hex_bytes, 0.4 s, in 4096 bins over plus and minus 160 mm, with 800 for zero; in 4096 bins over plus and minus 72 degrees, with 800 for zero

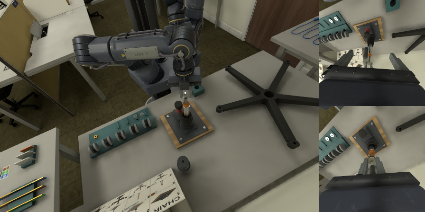R 22 458 374, 0 100 0, 99 0 -10, 22. L 22 412 575, 1 85 -52, 100 0 3, 110. Base. Camera 1426, -15 80 58, 98 18 0

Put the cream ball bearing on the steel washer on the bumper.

8037FB847800800800D02800800800800800800013800800800
